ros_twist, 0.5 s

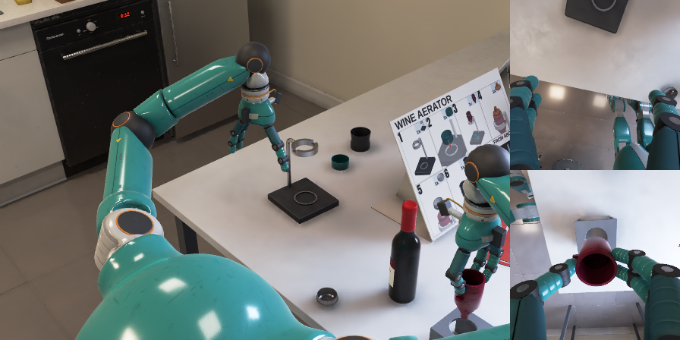R 459 -227 190, 0 0 -100, 98 -18 0, 38, tips 0 -28 145, 12 27 146, -12 28 146. L 518 314 221, 0 0 -100, 0 -100 0, 126, tips 0 75 145, 12 -74 147, -12 -74 147. Base. Camera -390 -531 979, 61 58 -54, 66 -75 -6

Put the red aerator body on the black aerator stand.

right_twist: {linear: {x: -0.067, y: 0.015, z: 0.097}, angular: {x: 0.00, y: 0.00, z: -0.07}}
right_gripper: {position: 0.024}
right_thumb: {thumb_x: 0.000, thumb_y: 0.000, thumb_z: 0.000}
right_index: {index_x: 0.000, index_y: 0.000, index_z: 0.000}
right_middle: {middle_x: 0.000, middle_y: 0.000, middle_z: 0.000}
left_twist: {linear: {x: 0.000, y: 0.000, z: 0.000}, angular: {x: 0.00, y: 0.00, z: 0.00}}
left_gripper: {position: 0.126}
left_thumb: {thumb_x: 0.000, thumb_y: 0.000, thumb_z: 0.000}
left_index: {index_x: 0.000, index_y: 0.000, index_z: 0.000}
left_middle: {middle_x: 0.000, middle_y: 0.000, middle_z: 0.000}
cmd_vel: {linear: {x: 0.000, y: 0.000}, angular: {z: 0.000}}
